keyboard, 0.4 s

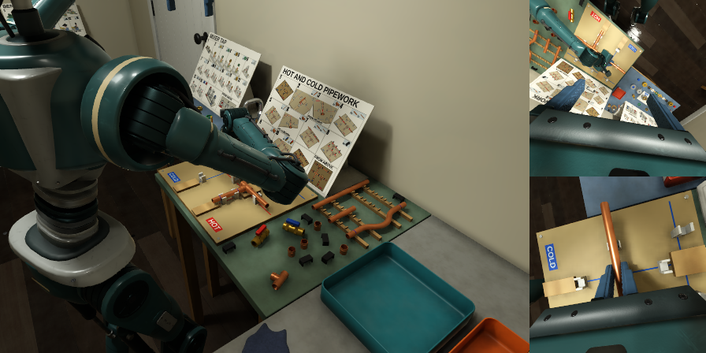R -130 627 980, -27 88 39, 82 0 57, 14. L -183 172 957, 0 100 0, -85 0 53, 110. Base. Camera 683, 0 58 82, 100 -1 0

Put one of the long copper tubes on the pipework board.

R> f3 x14
